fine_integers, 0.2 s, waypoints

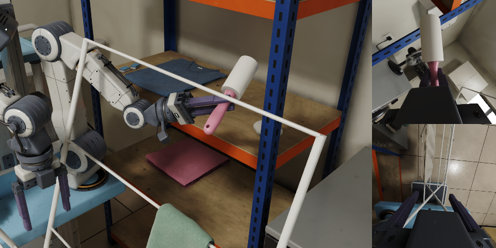R 518 -45 115, 0 0 -100, 0 -100 0, 80. L 673 357 309, 86 41 30, -6 -51 86, 18. Camera 1212 -302 717, -63 61 -48, 69 72 1
51803,-4521,11480,31413,6,-13,8000,67314,35728,30912,11315,11241,20541,1818

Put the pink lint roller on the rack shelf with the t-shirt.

51794,-4512,11524,31415,4,0,8000,62186,44840,28912,9429,14394,20875,0
